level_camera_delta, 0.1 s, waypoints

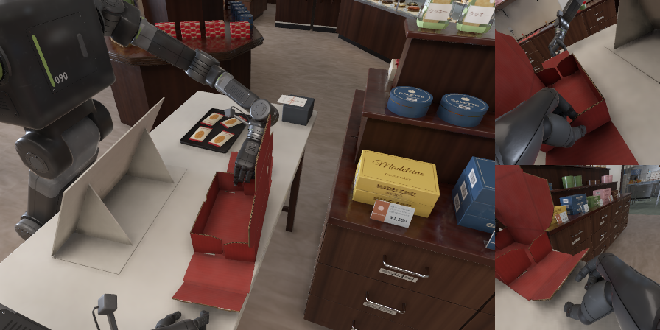R -118 650 307, 8 69 72, 99 -11 0, 25, tips 15 19 125, 15 75 125, 7 44 74, -10 40 66, -22 39 60. L -29 622 705, -25 97 -5, 19 10 98, 0, tips 16 -40 124, 16 -53 126, 6 -45 63, -10 -41 63, -19 -39 54. Base. Camera 1470, 0 62 78, 100 -1 0

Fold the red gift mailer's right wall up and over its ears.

R506501534497498498500t500500500i500501500m500500499l500500500 L499507502501500502500t499488496i503512495m500500500r500500499l500499500 B500500500
